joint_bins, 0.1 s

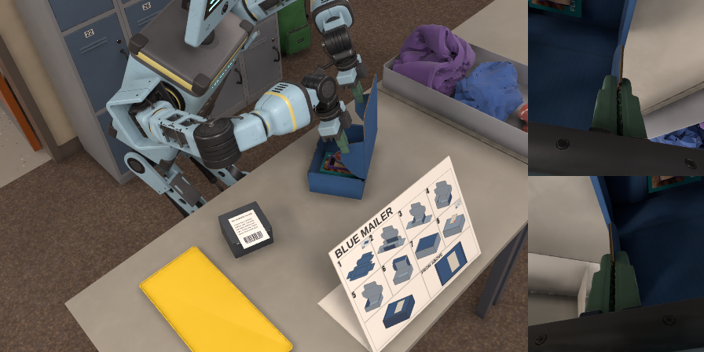R joints 138 28 -99 95 -92 78 62, 592 -111 194, 35 3 -94, -8 100 1, 2. L joints 152 25 -116 99 -83 69 73, 573 114 195, 34 3 -94, -6 100 1, 2. Torso joints 367. Base. Camera 881 -1135 1188, -33 61 -72, 92 39 -9

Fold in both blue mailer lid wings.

129 133 124 146 111 122 147 1 127 131 130 145 106 128 151 0 128 128 128 128
